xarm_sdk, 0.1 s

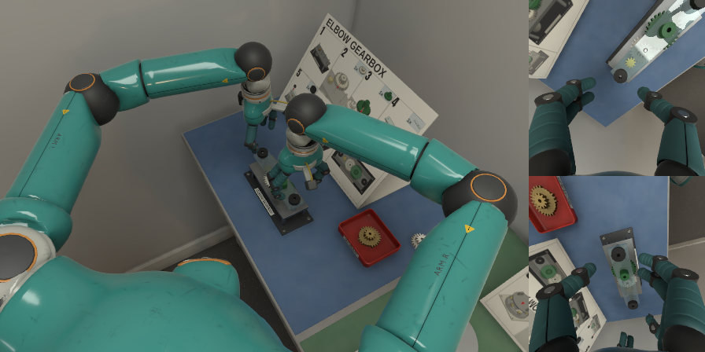R 465 -33 148, 4 3 -100, -60 80 0, 59, tips 0 -39 145, 12 38 147, -12 37 146. L 566 92 158, 11 -1 -99, -99 1 -11, 60, tips 0 38 145, 12 -37 146, -12 -40 146. Base. Camera -32 -160 895, 54 22 -81, 37 -93 -1
right.set_servo_cartesian([465.1, -33.0, 148.1, -179.8, 2.6, -142.8])
right.set_gripper_position(398)
right.move_thumb(0.0, -38.5, 145.3)
right.move_index(11.5, 37.8, 146.8)
right.move_middle(-11.5, 37.3, 146.2)
left.set_servo_cartesian([565.8, 91.9, 158.4, -173.9, -0.4, -90.5])
left.set_gripper_position(404)
left.move_thumb(0.0, 38.3, 145.4)
left.move_index(11.5, -37.0, 146.4)
left.move_middle(-11.5, -40.5, 146.3)
base.move(0.0, 0.0, 0.0)

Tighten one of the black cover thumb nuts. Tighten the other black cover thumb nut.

right.set_servo_cartesian([464.9, -40.7, 189.2, -178.0, 7.3, -143.1])
right.set_gripper_position(405)
right.move_thumb(0.0, -39.1, 145.3)
right.move_index(11.5, 38.3, 147.0)
right.move_middle(-11.5, 37.7, 146.0)
left.set_servo_cartesian([572.4, 103.3, 188.7, -165.3, -1.7, -91.2])
left.set_gripper_position(406)
left.move_thumb(0.0, 38.1, 145.2)
left.move_index(11.5, -37.4, 146.3)
left.move_middle(-11.5, -38.1, 146.3)
